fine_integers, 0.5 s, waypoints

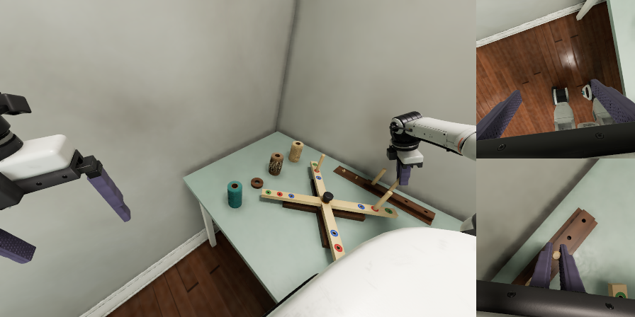R 197 -830 100, -33 -30 -90, -66 75 -1, 13. L 399 130 297, 0 0 -100, 0 -100 0, 128. Base. Head -30 39. Camera 145 -43 569, 67 -39 -63, -50 -87 0
19654,-83018,9997,9526,-25320,2297,1304,39900,13022,29658,-31415,1,13,12800,0,0,0,-5211,6840

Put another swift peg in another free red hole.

26260,-71507,15681,16174,-22222,3707,0,39873,13071,29666,-31422,0,6,12800,21,12,-1,-5205,6839
